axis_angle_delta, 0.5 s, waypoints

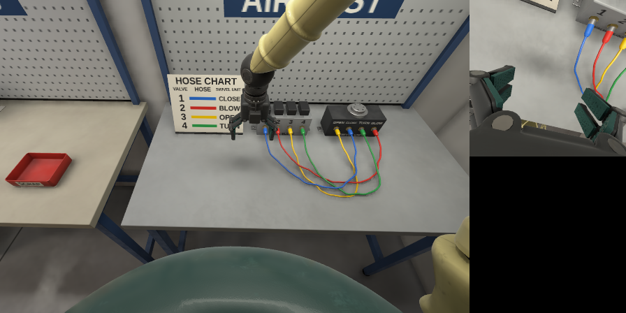R 642 -46 1011, 0 0 -100, 0 -100 0, 112. Base. Camera 127 1 1523, 63 1 -77, 2 -100 0

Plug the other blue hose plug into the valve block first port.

done
